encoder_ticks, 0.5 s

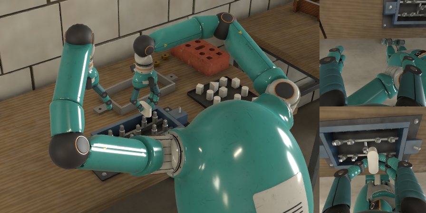R joints 135 34 -82 95 -66 87 -5, 409 68 998, -1 -1 -100, 6 -100 1, 17, tips 0 -16 144, 12 18 146, -12 18 146. L joints 80 131 -11 115 -37 116 -53, 244 366 1183, 0 0 -100, 0 -100 0, 126, tips 0 75 145, 12 -74 147, -12 -74 147. Torso joints 402. Base. Camera -869 859 2059, 68 -45 -58, -54 -84 2
3589,2435,1114,3126,1292,3034,1993,17,0,-16,144,12,18,146,-12,18,146,2953,3535,1926,3355,1625,3363,1447,126,0,75,145,12,-74,147,-12,-74,147,402,0,0,2048

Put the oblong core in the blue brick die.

3567,2374,1098,3086,1260,3006,2001,2,0,2,136,12,3,140,-12,3,140,2955,3535,1924,3355,1625,3363,1447,126,0,75,145,12,-74,147,-12,-74,147,403,0,0,2048
